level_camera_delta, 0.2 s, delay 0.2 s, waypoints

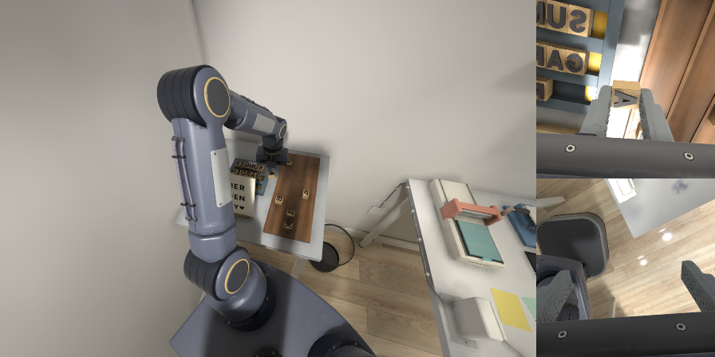R 530 249 -60, 0 100 0, 81 0 -59, 110. L 14 603 501, 0 100 0, 99 0 -12, 27. Base. Head 36 52. Camera 1483, 0 79 62, 100 0 0

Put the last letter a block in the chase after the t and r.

R500500500500500500500 L490501498500481500496 B500500499 E499500
